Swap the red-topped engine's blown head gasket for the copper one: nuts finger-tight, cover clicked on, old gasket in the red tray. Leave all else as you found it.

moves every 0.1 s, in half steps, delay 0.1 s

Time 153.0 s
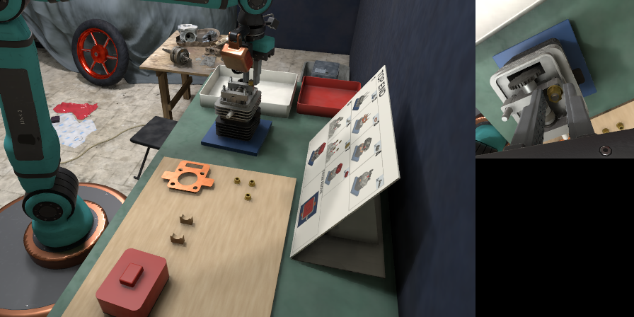C540 R509627485501600500584499445013

hold
R497498499500492500500
R497498499500454500500
R497498499500410500500
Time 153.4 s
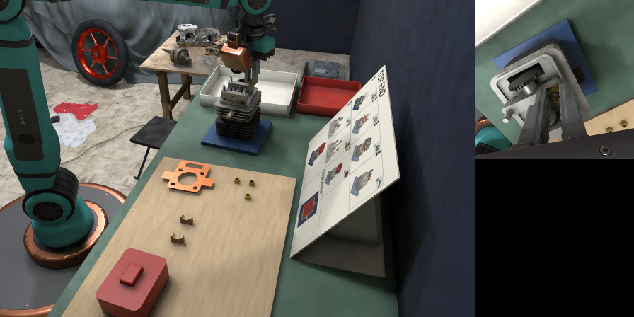C540 R509627485501600500584500445012

R497498499500376500500
R497498499498360501500
R498498498498356500500
R498498500500354500500
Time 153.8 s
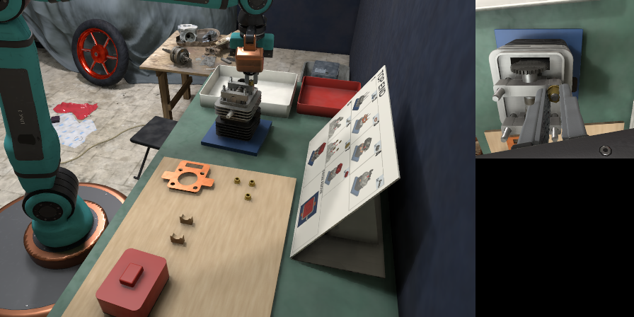C540 R509627485500600500600500499012

R498498500500354500500
R498498499500354500500
R498498499500354500500
R499498499500354500500
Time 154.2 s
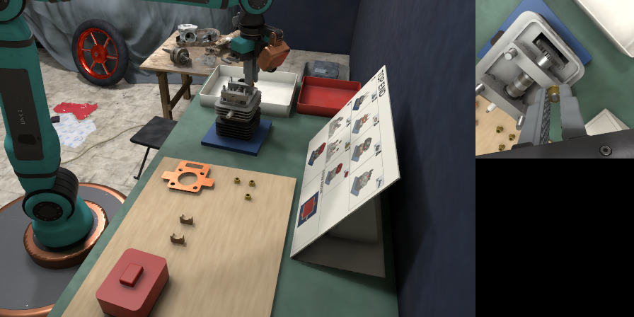C540 R509627485500600500570500572012

R497498499500354500500
R497498499500354500500
R498498498500354500500
R498498500500354500500
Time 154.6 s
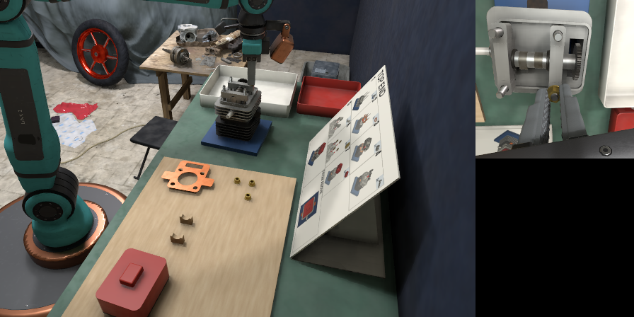C540 R509627485500600500486500599012

R498498500500354500500
R498498499500354500500
R498498499500354500500
R499498498500354500500
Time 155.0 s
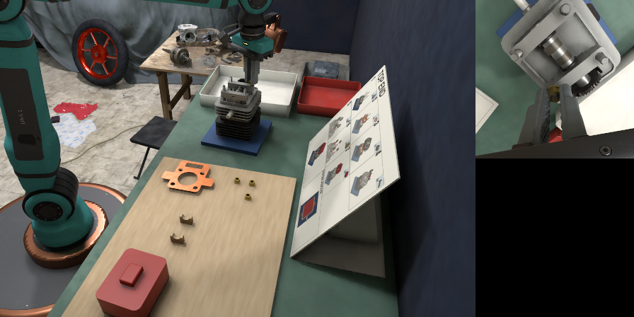C540 R509627484500600500425500566012

R497498499500354500500
R497498499500354500500
R498498500500354500500
R498498500498354500500
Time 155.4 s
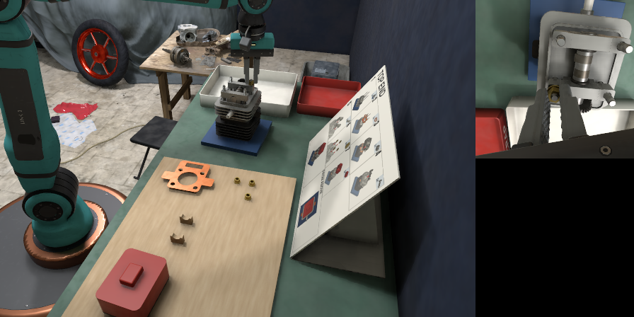C540 R509627484501600500400501490012

R498498499498354499500
R498498499499354502500
R498498499499362502500
R497498500498374501500
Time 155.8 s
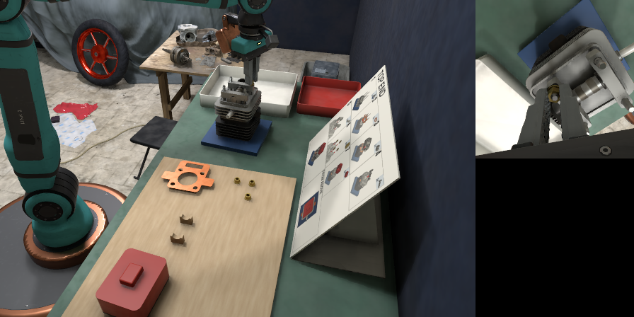C540 R509627484501600500438501421012

R497498499500408500500
hold
hold
hold
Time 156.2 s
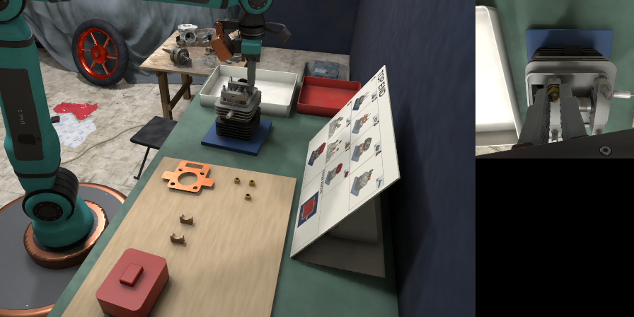C540 R509627485500600500493500400012

R498498500500498500500
hold
hold
R498498500500500500515
R498498498500500500509
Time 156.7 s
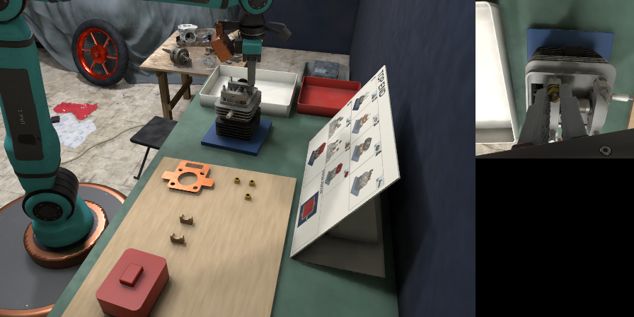C540 R509627485500600500494500400012

hold
R498498498
R498498500500518500500
R498498500500558500500
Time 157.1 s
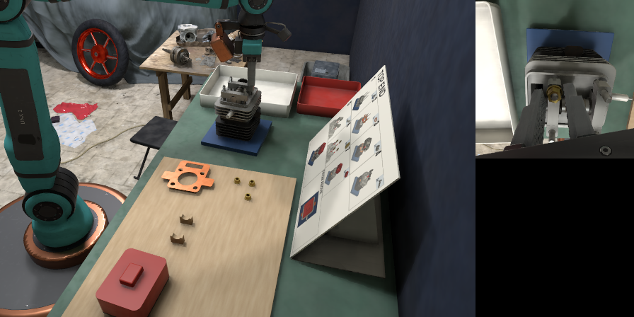C540 R509627484500600500494500400021

R498498500500602500500
R498498500500630500500
R497498499500642500500
R499498498500646500500
